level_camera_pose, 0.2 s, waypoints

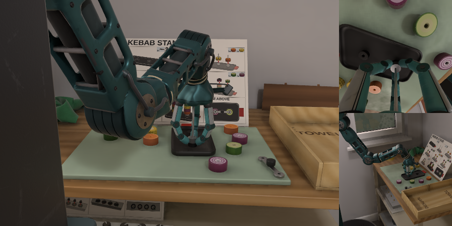R 61 290 760, -1 100 -1, -19 -1 -98, 19, tips 0 -17 152, 15 9 152, -16 9 152. Camera 331, 0 28 96, 100 0 0
R515572440499600499481499402019t500500500i500500500m500500500

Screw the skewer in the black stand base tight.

R515572440499600499481499402004t500515492i478489486m521489488
